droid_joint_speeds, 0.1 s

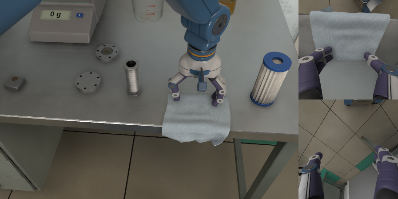R joints 117 0 66 0 -50 -90, 658 -225 92, 0 0 -100, 0 100 0, 126, tips 0 -75 146, 12 74 147, -12 74 147. L joints 113 6 75 -3 -36 -48, 619 265 17, 1 -1 -100, -71 71 -1, 80, tips 0 49 146, 12 -48 147, -12 -48 147. Torso joints 783. Camera 252 -32 565, 38 52 -77, 78 -63 -4

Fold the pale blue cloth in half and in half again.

[0.01, 0.00, 0.01, 0.00, 0.01, 0.00, 0.00, 0.000, 0.000, 0.000, 0.000, 0.000, 0.000, 0.000, 0.000, 0.000, -0.08, 0.06, -0.23, -0.01, -0.14, -0.06, 0.38, 0.000, 0.000, 0.000, 0.000, 0.000, 0.000, 0.000, 0.000, 0.000, 0.000]
